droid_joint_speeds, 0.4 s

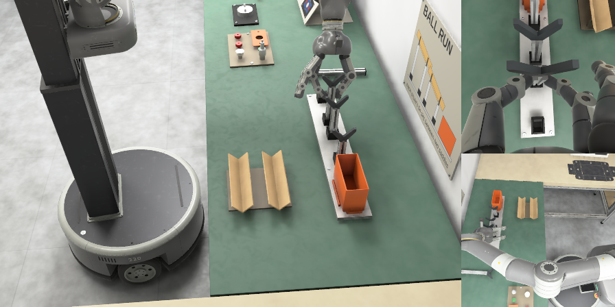R joints -11 76 -57 61 -140 -69 8, 707 -342 121, -15 -58 -80, -98 21 3, 17, tips 0 -21 175, 30 94 176, 0 19 178, -30 94 176. Torso joints 803. Camera 234 -1493 1068, 10 71 -70, 98 -18 -5

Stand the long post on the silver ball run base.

[0.00, 0.00, 0.00, 0.00, 0.00, 0.00, 0.00, 0.72, 0.000, -0.035, 0.001, 0.000, 0.038, -0.020, 0.000, 0.033, 0.001, 0.000, 0.042, -0.022, 0.000]
